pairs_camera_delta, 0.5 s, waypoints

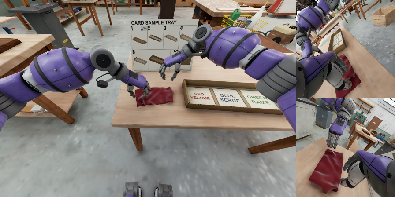R 108 -111 529, -5 70 71, -99 -12 5, 26, tips 15 26 125, 21 67 125, 4 67 125, -13 68 121. L -44 -15 476, 0 56 83, -100 5 -4, 33, tips 15 -23 125, 21 -71 126, 4 -71 126, -12 -72 122. Base. Camera 1275, 0 -62 -78

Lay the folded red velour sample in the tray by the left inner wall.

R: position x=-13 y=-8 z=-10 rotation rx=+0.6 ry=+0.0 rz=-0.3 grip=+2 thumb thumb_x=+0 thumb_y=-2 thumb_z=+0 index index_x=+0 index_y=+2 index_z=+0 middle middle_x=+0 middle_y=+2 middle_z=+0 ring ring_x=+0 ring_y=+2 ring_z=+0 | L: position x=-1 y=-6 z=-8 rotation rx=-0.1 ry=-0.3 rz=+0.0 grip=+1 thumb thumb_x=+0 thumb_y=+1 thumb_z=+0 index index_x=+0 index_y=+0 index_z=+0 middle middle_x=+0 middle_y=+0 middle_z=+0
